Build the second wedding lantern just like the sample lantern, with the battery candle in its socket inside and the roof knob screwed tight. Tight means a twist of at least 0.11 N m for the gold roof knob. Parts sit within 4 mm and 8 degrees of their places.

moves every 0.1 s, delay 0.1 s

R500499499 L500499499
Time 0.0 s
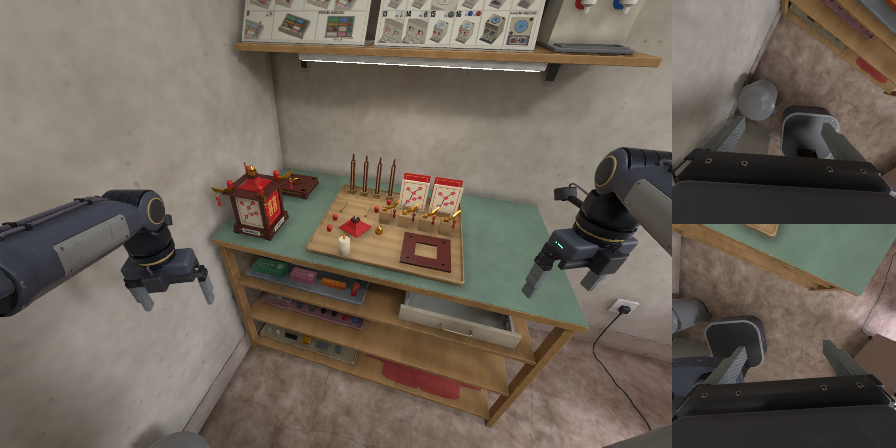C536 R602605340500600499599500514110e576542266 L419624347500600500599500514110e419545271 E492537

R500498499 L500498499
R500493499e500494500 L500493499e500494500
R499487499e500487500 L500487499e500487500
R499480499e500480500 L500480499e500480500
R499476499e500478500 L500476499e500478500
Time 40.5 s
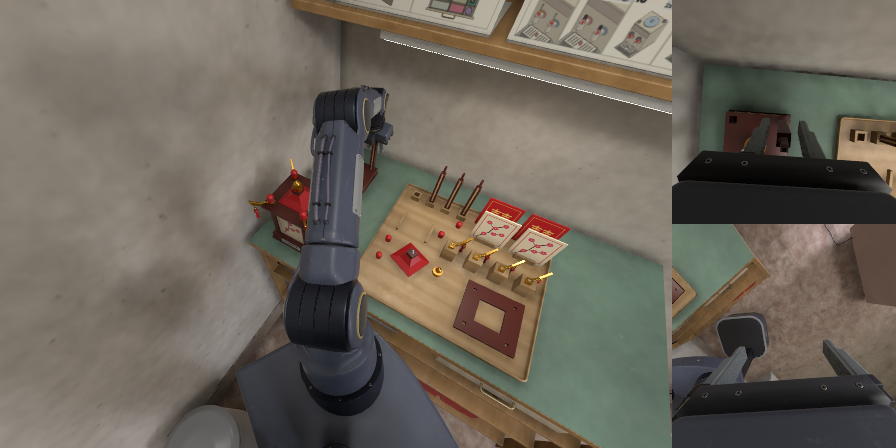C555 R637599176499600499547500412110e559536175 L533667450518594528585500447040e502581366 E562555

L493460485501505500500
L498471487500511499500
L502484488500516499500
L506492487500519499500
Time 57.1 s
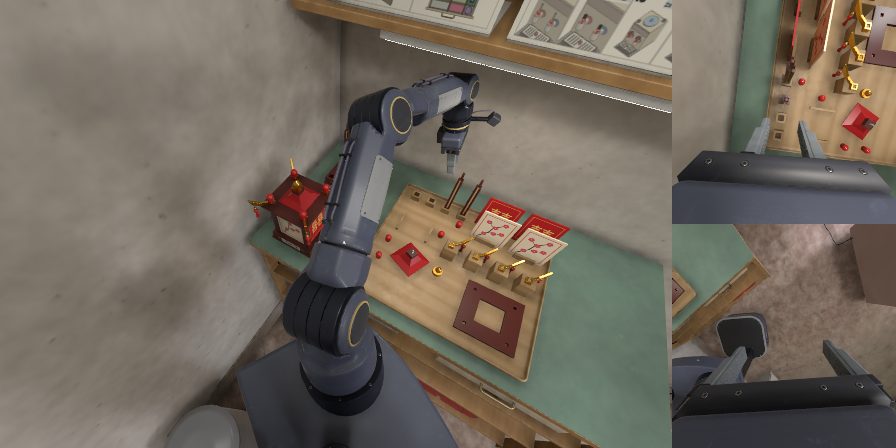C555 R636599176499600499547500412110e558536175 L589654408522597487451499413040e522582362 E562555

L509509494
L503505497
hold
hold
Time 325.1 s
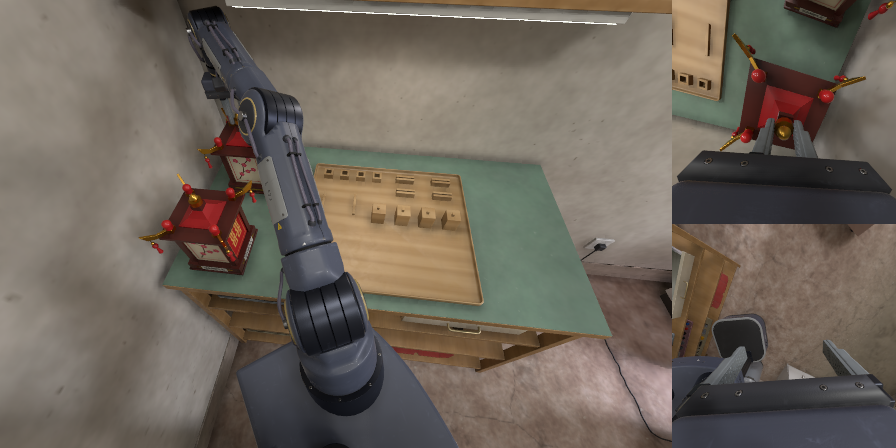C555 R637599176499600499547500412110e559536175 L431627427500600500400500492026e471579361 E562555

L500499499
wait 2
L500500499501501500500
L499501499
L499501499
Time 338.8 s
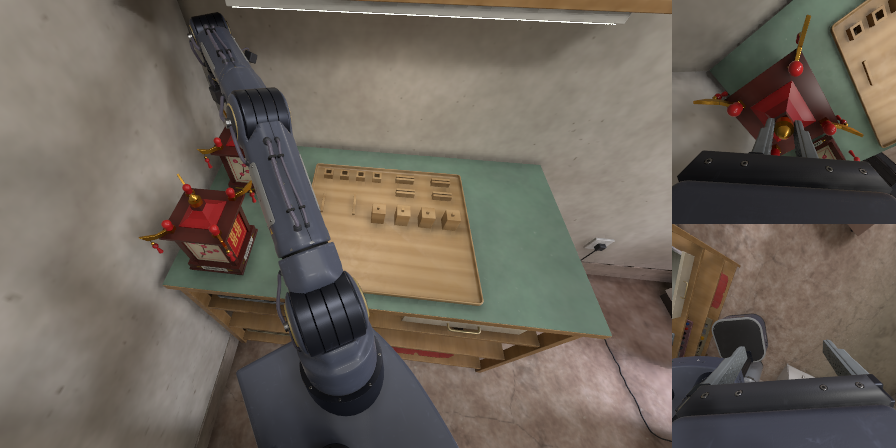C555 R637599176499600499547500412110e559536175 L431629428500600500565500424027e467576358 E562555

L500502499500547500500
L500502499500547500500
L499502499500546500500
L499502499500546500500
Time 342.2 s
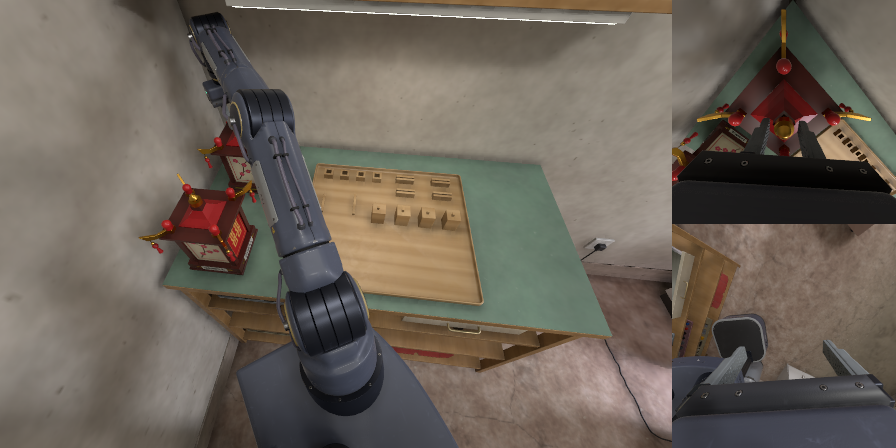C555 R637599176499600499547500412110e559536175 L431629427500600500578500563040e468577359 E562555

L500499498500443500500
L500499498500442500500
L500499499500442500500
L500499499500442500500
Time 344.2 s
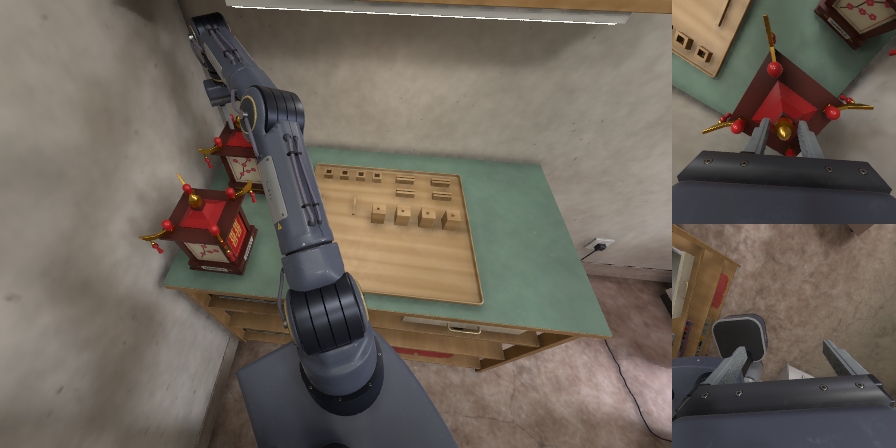C555 R637599176499600499547500412110e559536175 L431629428500600500409500459040e472577361 E562555

hold
L500499499500500500497
hold
L500499499500500500497
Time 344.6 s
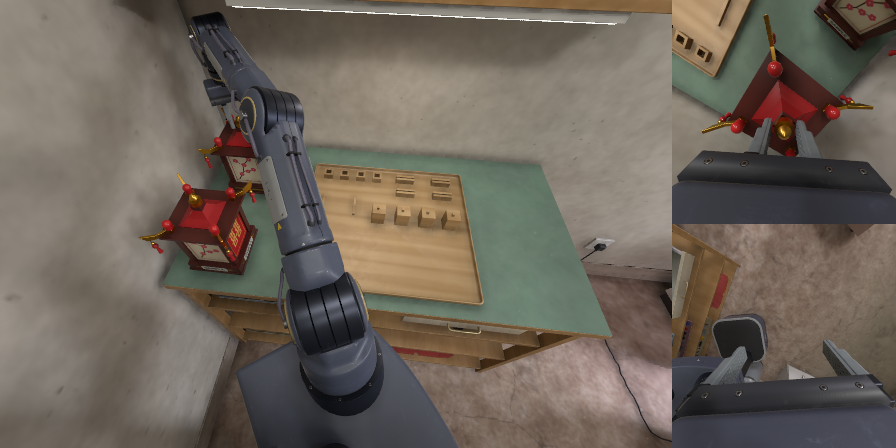C555 R637599176499600499547500412110e559536175 L431629428500600500409500459034e471578361 E562555

hold
L499499499500500500497
hold
L500500499500500500497
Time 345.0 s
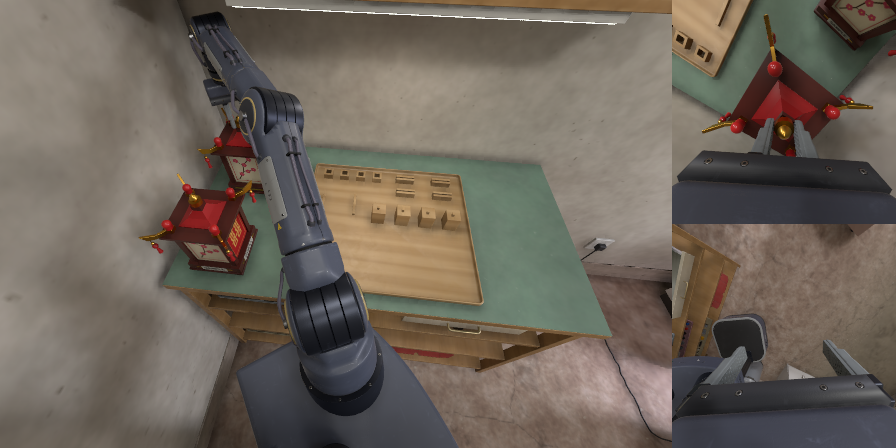C555 R637599176499600499547500412110e559536175 L431629428500600500409500459028e471578361 E562555

hold
L500499499501500500497
hold
L500498498500500500500
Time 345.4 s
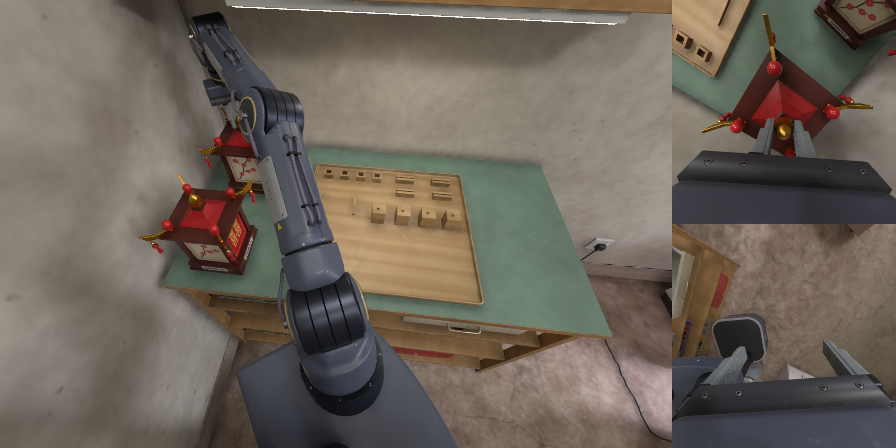C555 R637599176499600499547500412110e559536175 L431629428500600500409500459027e472577361 E562555

L500497499
L500496499
hold
hold
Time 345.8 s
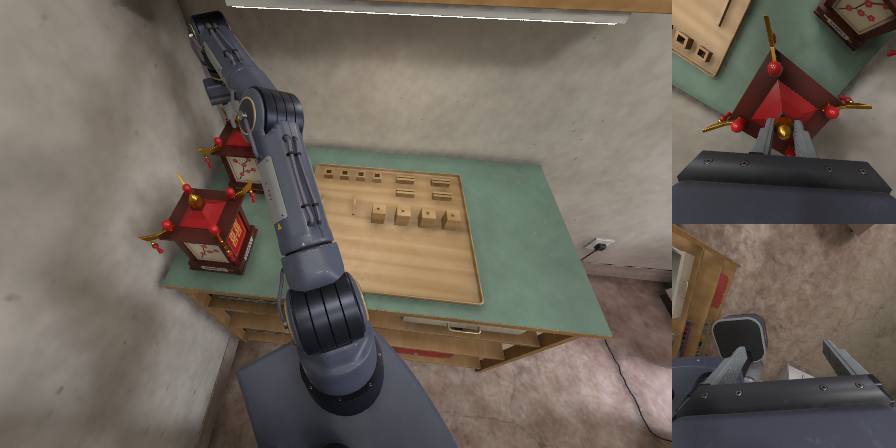C555 R637599176499600499547500412110e559536175 L431628428500600500409500459027e471578361 E562555

hold
L500502499
L500504499500504500500
L500503499500523500500
L500502499500544500500
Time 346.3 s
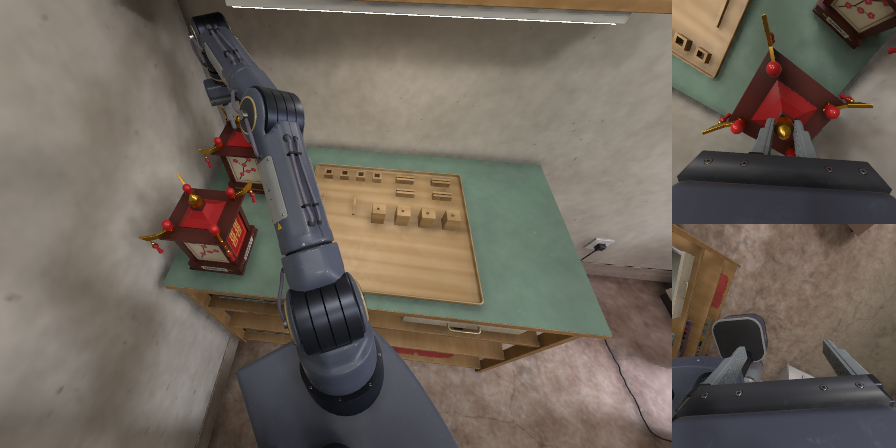C555 R637599176499600499547500412110e559536175 L431629428499600500407500464027e472578361 E562555

L499502499500555500500
L499502499500558500500
L500502499500558500500e500500500
L500502499500558500500e500501501
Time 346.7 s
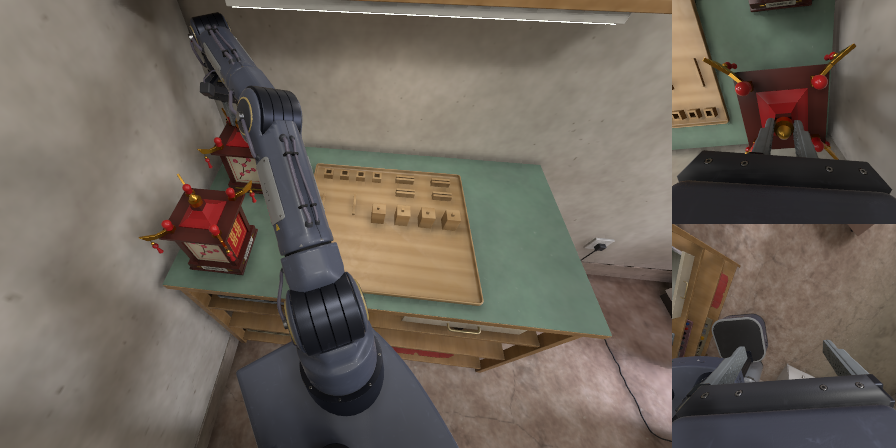C555 R637599176499600499547500412110e559536175 L431629428500600501408499538027e471577360 E562555

L500502499500559500500e499500500
L499502499500558500500e497499500
L499502499500558500500
L500502499500558500500
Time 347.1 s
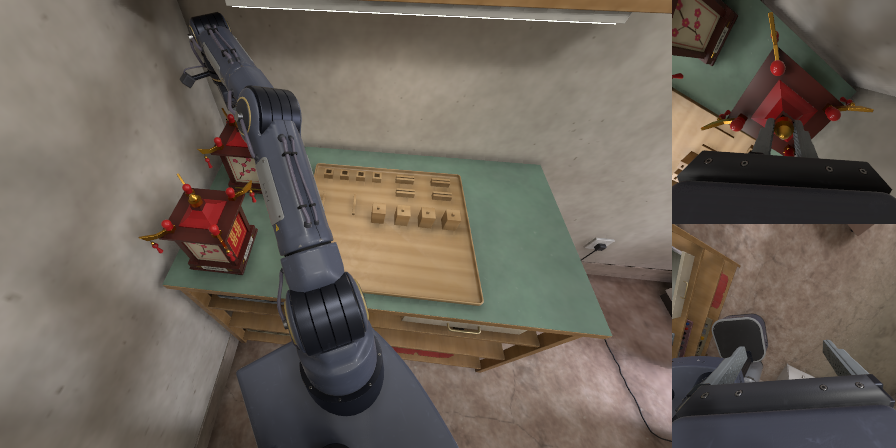C555 R637599176499600499547500412110e559536175 L431629427500600501475499597027e470576360 E562555

L500502499500559500500
L500502499500558500500
L500502499500559500500
L500502499500559500500
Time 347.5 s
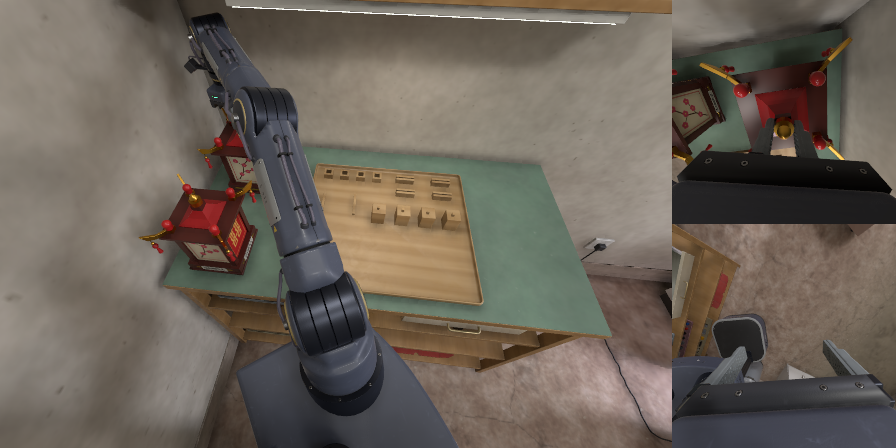C555 R637599176499600499547500412110e559536175 L431629427500600501544499590027e469576359 E562555

L500502499500560500500
L499502499500558500500
L499502499500559500500
L500502499500558500500
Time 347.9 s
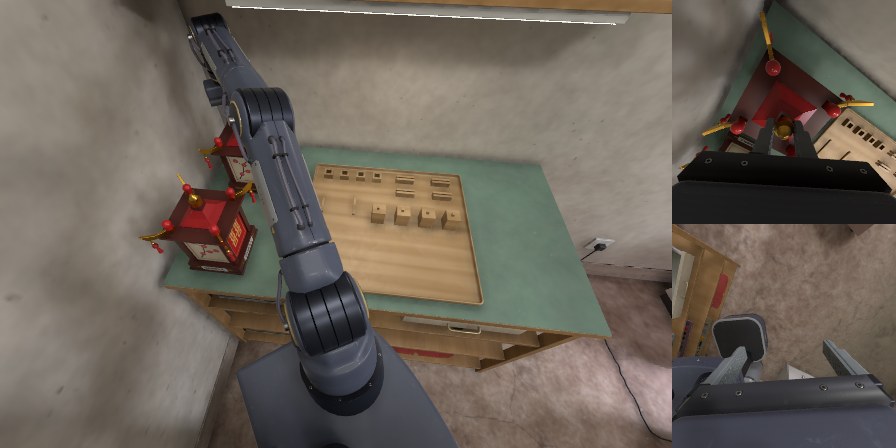C555 R637599176499600499547500412110e559536175 L431629427501600500596499528027e468576359 E562555

L500502499500559500500
L499502499500558500500
L499502499500559500500
L500502499500558500500
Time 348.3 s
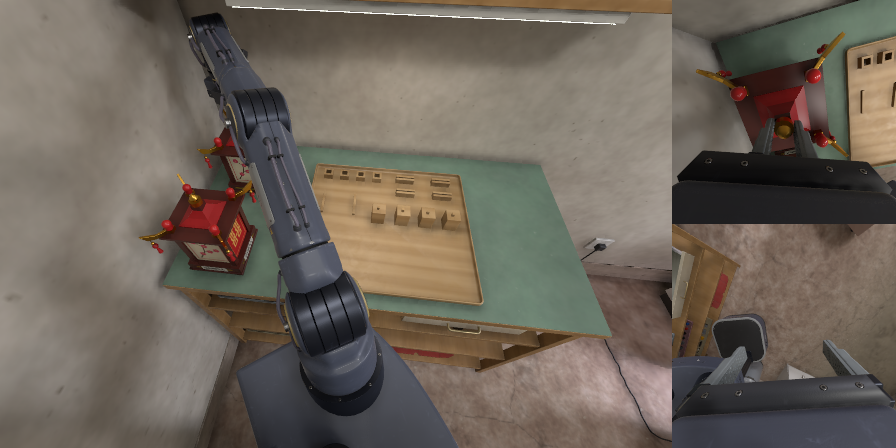C555 R637599176499600499547500412110e559536175 L431629428501600500580499440027e467576358 E562555

L500502499500559501500
L499502499500558500500
L499502499500558500500
L499502499500559500500
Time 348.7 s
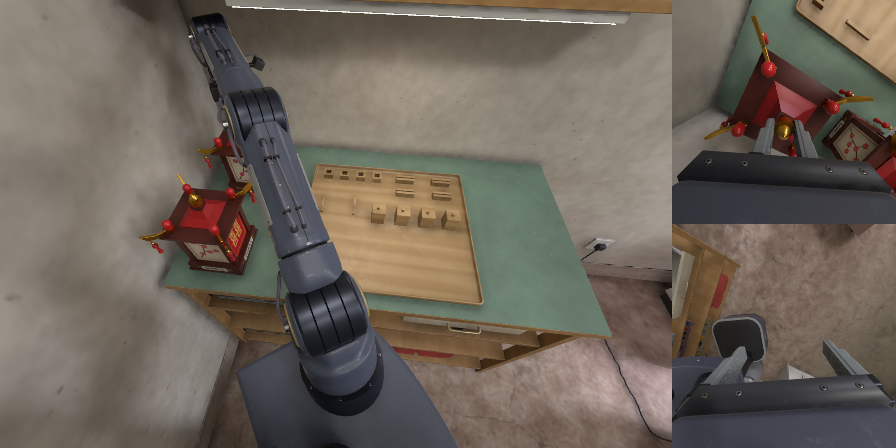C555 R637599176499600499547500412110e559536175 L431629428500600500521500402027e466576358 E562555

L500502499500560500500
L500502499500556500500
L500501499500536500500
hold
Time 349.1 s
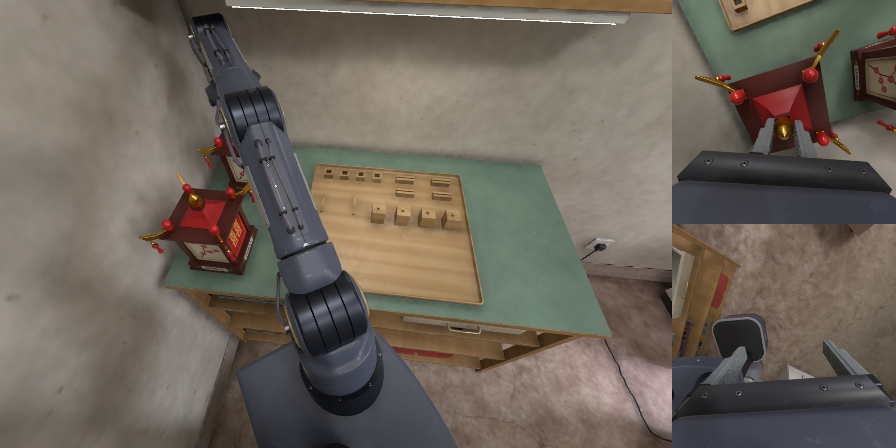C555 R637599176499600499547500412110e559536175 L431629428500600500446500416027e465576357 E562555

L500501499500503500500
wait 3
L499500499500500500513
hold
L500499499
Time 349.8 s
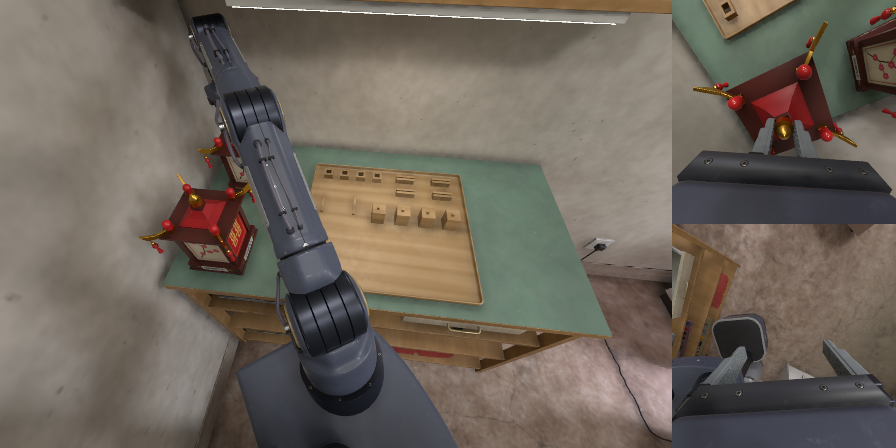C555 R637599176499600499547500412110e559536175 L431629428500600500441500419027e465575357 E562555

hold
hold
hold
L500499499500496500500
L499499499500477500500
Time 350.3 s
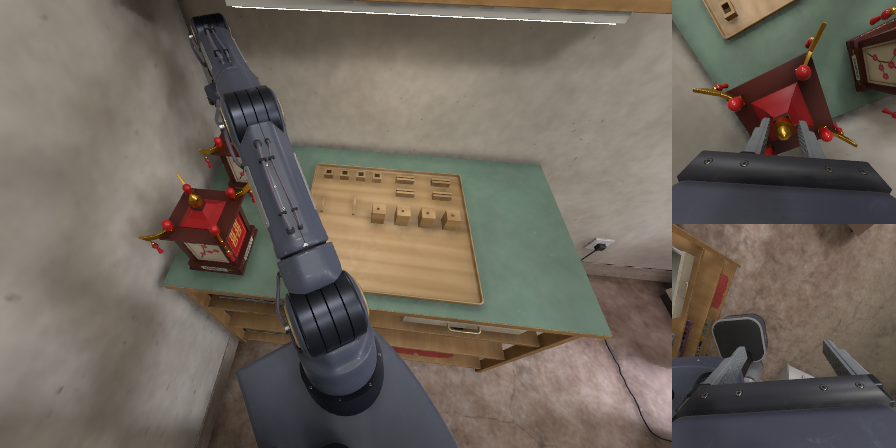C555 R637599176499600499547500412110e559536175 L431629428500600500441500419040e465575357 E562555

L500499499500457500500
L500500499500445500500
L500500499500442500500
L500499499500443500500
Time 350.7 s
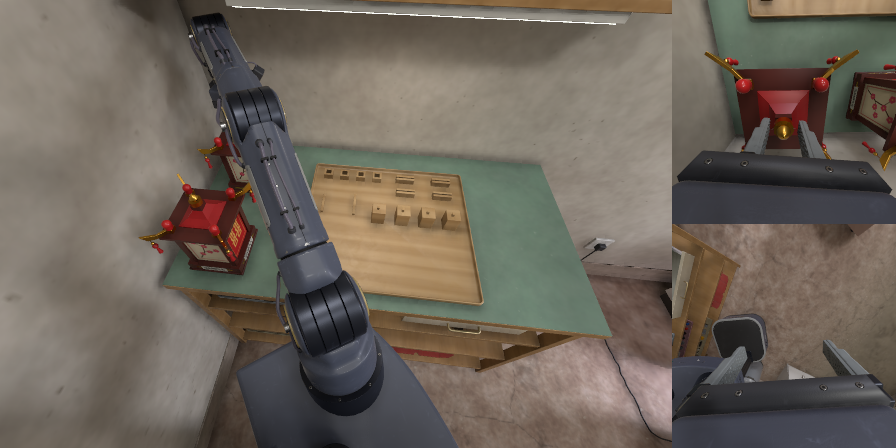C555 R637599176499600499547500412110e559536175 L431630428500600499498499400040e466576358 E562555

L500499499500442500500
L500499499500441500500
L499499499500442500500
L500499499500443500500
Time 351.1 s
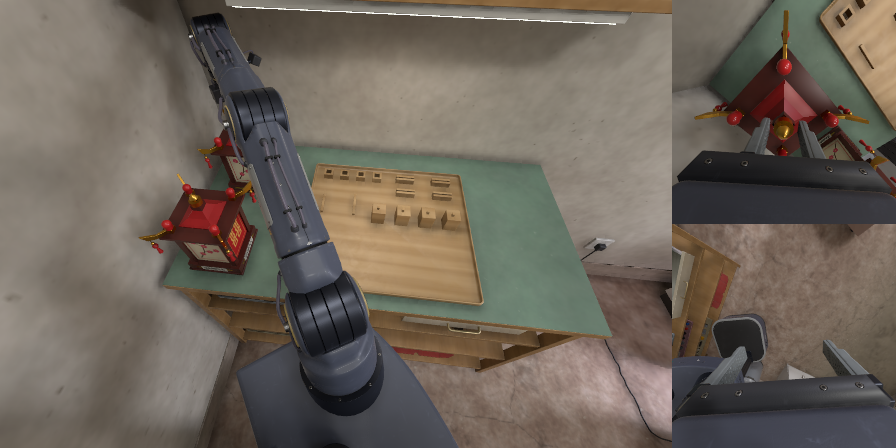C555 R637599176499600499547500412110e559536175 L431629428500600499572500431040e466577358 E562555

L500499499500442500500
L500499499500442500500
L499499499500442500500
L500499499500442500500
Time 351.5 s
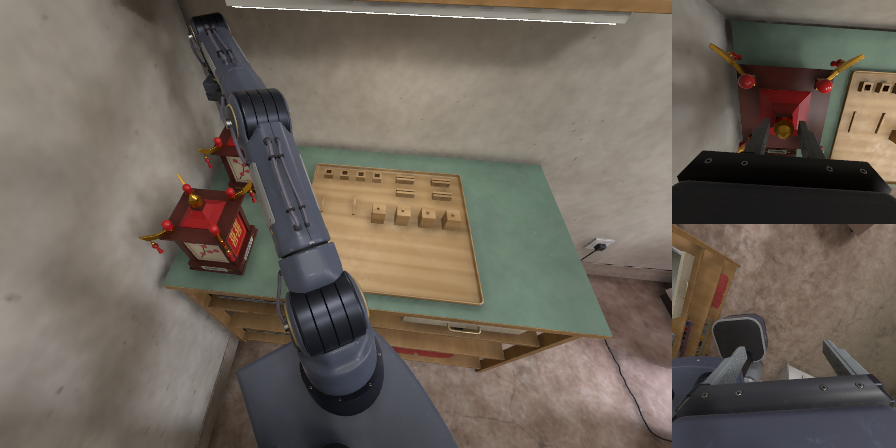C555 R637599176499600499547500412110e559536175 L431629428500600499600500496040e467577359 E562555

L500499499500442500500
L500499499500442500500
L500499499501442500500
L500499499501442500500
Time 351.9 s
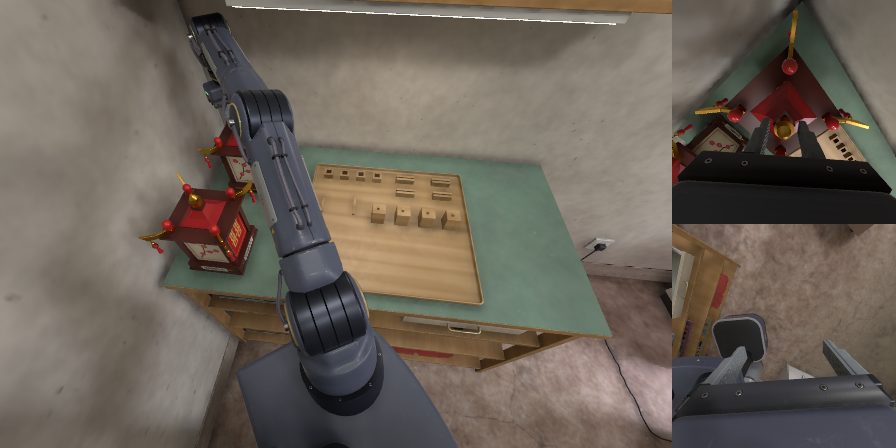C555 R637599176499600499547500412110e559536175 L431630427500600500572500570040e468577359 E562555

L500498499500443500500
L500500499500442499500
L500500499500442500500
L500499498500442500500
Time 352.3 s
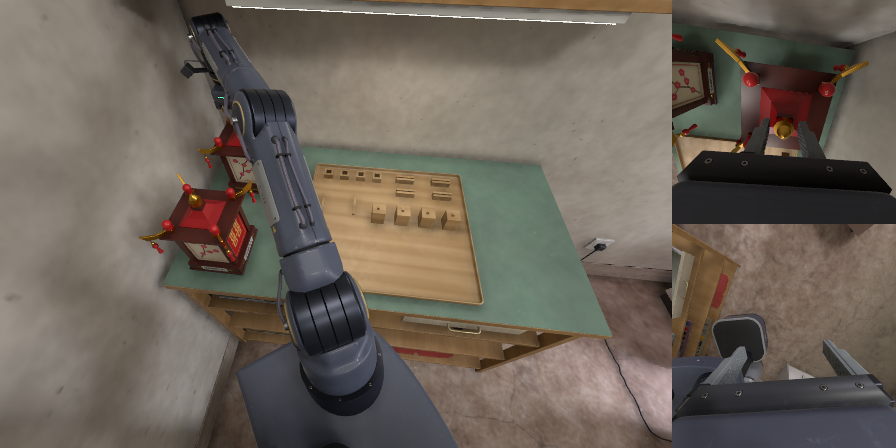C555 R637599176499600499547500412110e559536175 L431630427501600500497500600040e469577359 E562555

L500499499500442500500e506501503
L500499499500442500500e506501503
L500499499500443500500e504501502
L499499499500443500500
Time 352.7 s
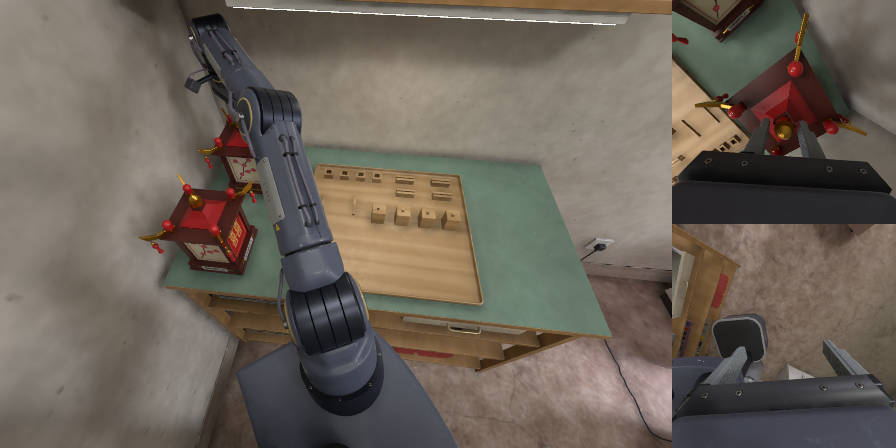C555 R637599176499600499547500412110e559536175 L431630427500600500424500565040e471577360 E562555

L499499499500442500500
L500499499500442500500
L500499499500445500500
L500499499500466500500
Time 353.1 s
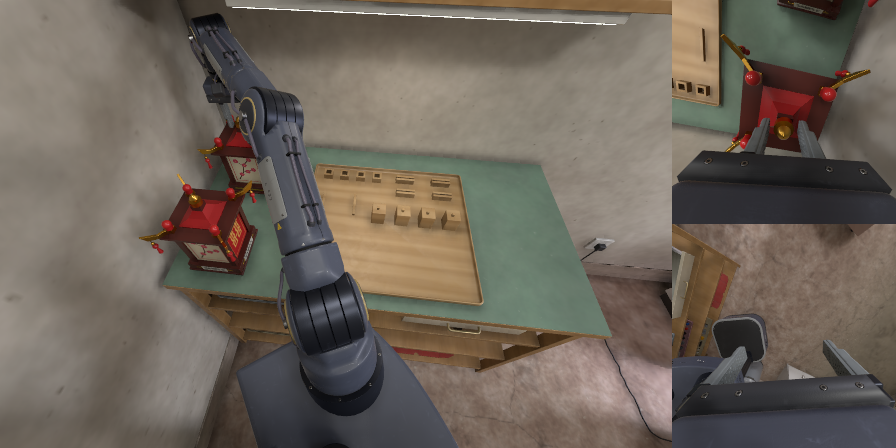C555 R637599176499600499547500412110e559536175 L431630428500600500401500489040e472578361 E562555

L500499499500486500500
hold
hold
L500499499500500500497
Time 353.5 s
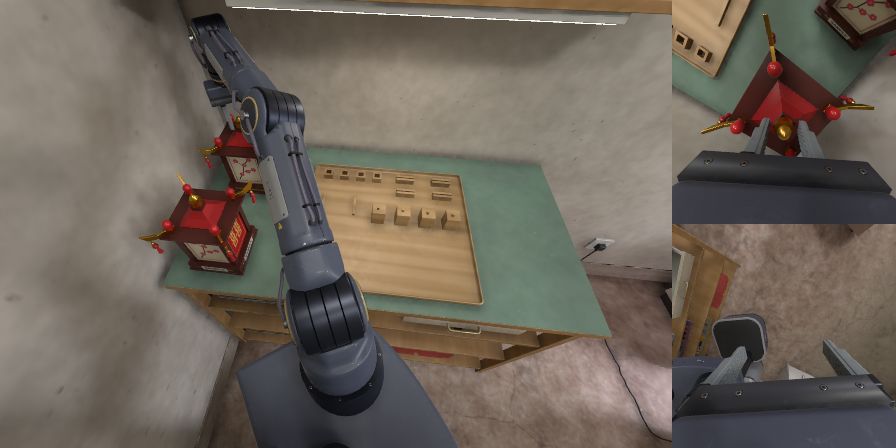C555 R637599176499600499547500412110e559536175 L431630428500600500409500459040e472578361 E562555

hold
hold
hold
L499499498500500500497
hold
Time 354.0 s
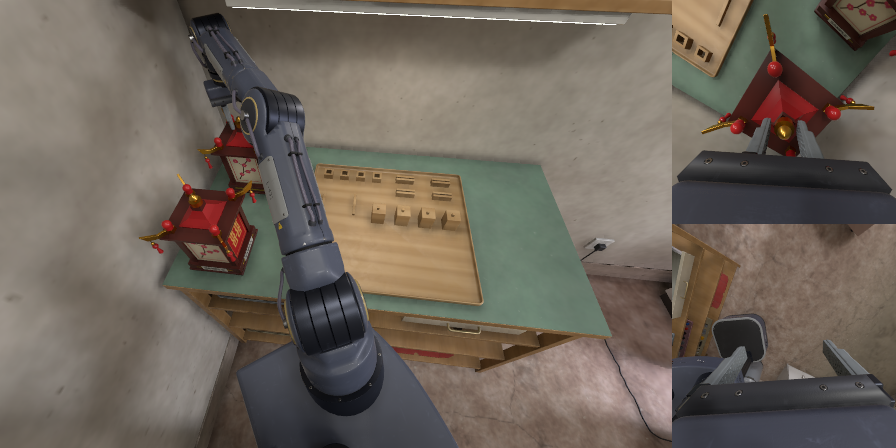C555 R637599176499600499547500412110e559536175 L431630428500600500409500459035e472578361 E562555

L500499499501500500497
hold
L500499499500500500497
hold
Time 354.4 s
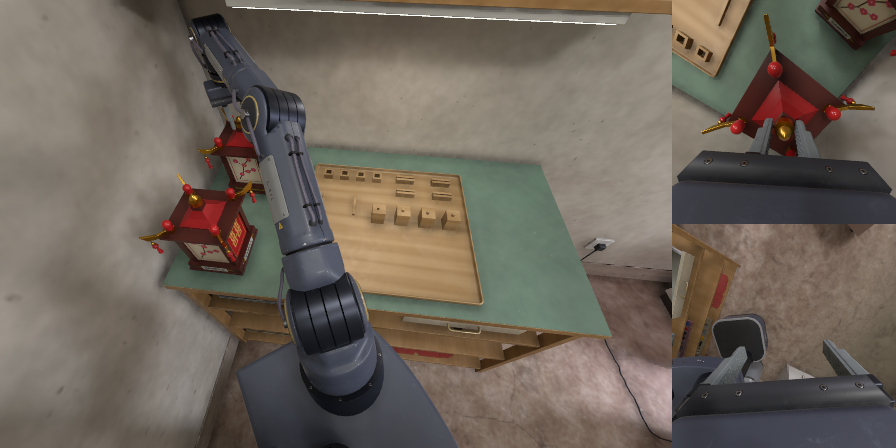C555 R637599176499600499547500412110e559536175 L431630428500600500409500459029e472578361 E562555

L499499499500500500497
hold
L500499499500500500497
hold
L500500499500504500500
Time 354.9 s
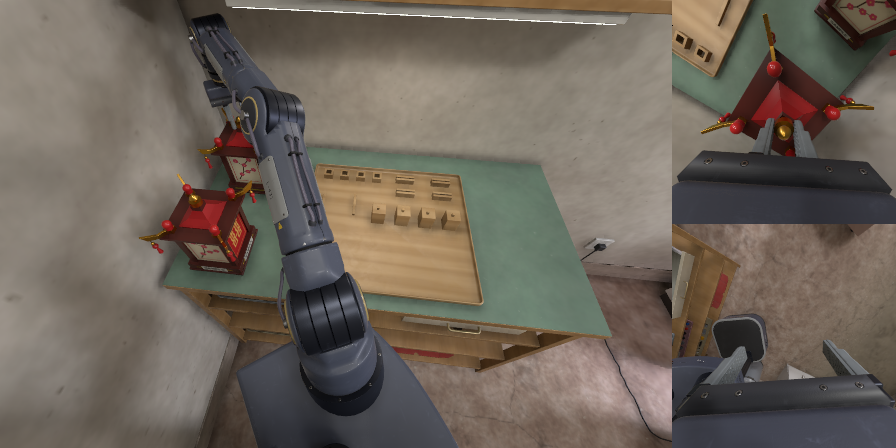C555 R637599176499600499547500412110e559536175 L431630428500600500409500459027e472578361 E562555

L500500499500523500500
L500500499500544500500
L500500499501555500500
L500500499501556500500
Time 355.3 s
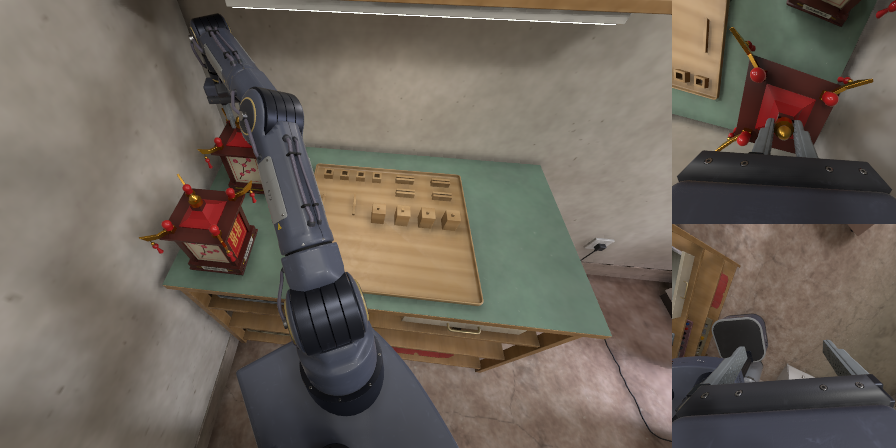C555 R637599176499600499547500412110e559536175 L431630428500600500400500508027e471578361 E562555

L500500499500558500500
L500500499500559500500
L500501499500559500500
L500501499500553500500
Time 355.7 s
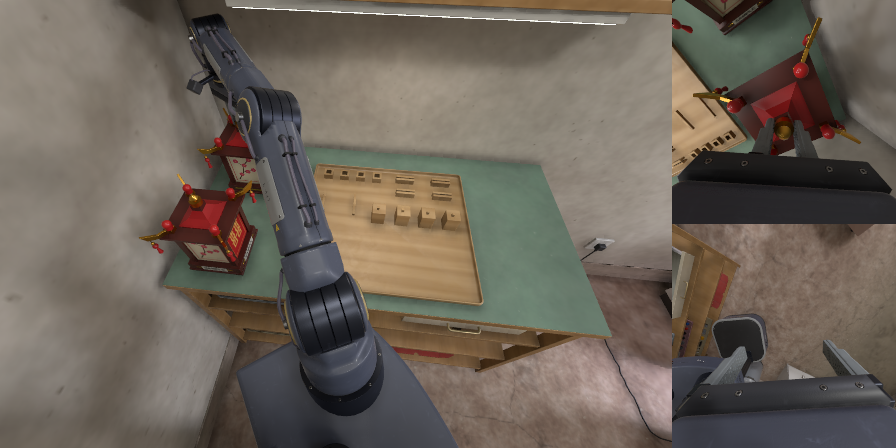C555 R637599176499600499547500412110e559536175 L431630427500600501431500573027e471577360 E562555

L500501499500534500500
L499501499500515500500
hold
hold
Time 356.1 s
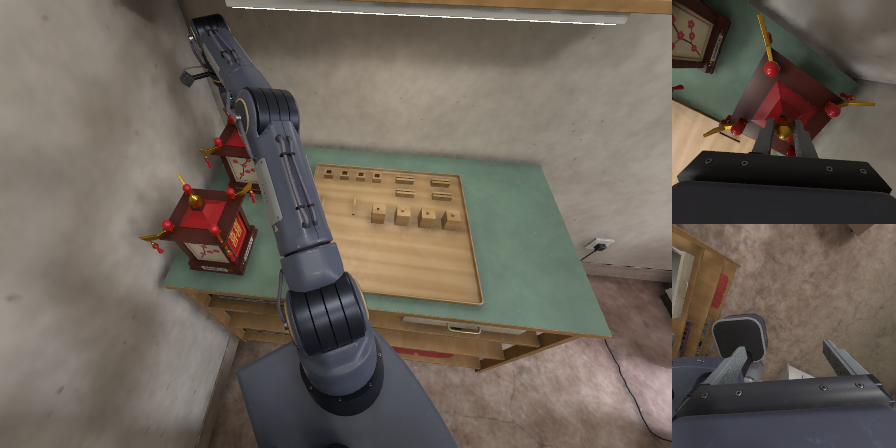C555 R637599176499600499547500412110e559536175 L431630427500600500466500594027e470577360 E562555

hold
L500501499500522500500
L500501499500545500500
L500501499500556500500
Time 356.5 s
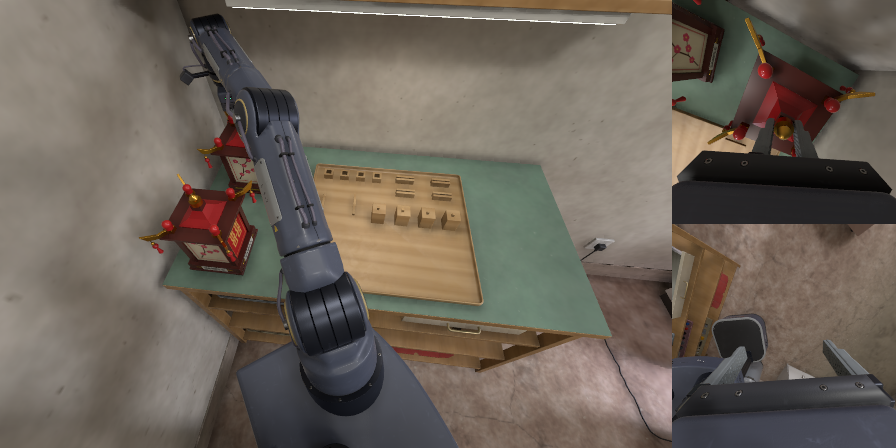C555 R637599176499600499547500412110e559536175 L431630427500600500485500599027e470577360 E562555

L500501499500554500500
L500501499500536500500
hold
hold
